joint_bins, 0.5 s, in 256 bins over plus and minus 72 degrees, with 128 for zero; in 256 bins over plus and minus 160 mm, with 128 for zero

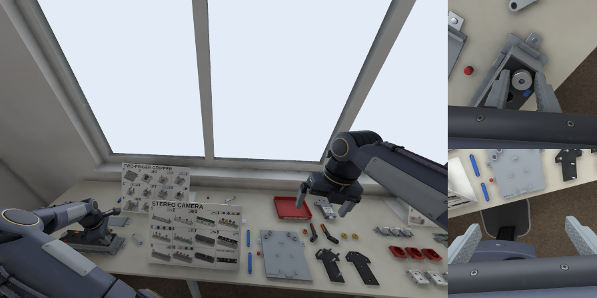R joints -13 8 5 91 -20 88 20, 400 -196 429, 0 0 -100, 0 -100 0, 110. L joints 80 39 27 83 -36 48 -91, 276 640 89, 0 0 -100, -78 -62 0, 31. Torso joints 596. Base. Camera 58 23 830, 81 20 -55, 24 -97 0

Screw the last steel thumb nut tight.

128 128 128 128 128 128 128 255 115 125 107 128 146 124 219 73 128 128 128 128
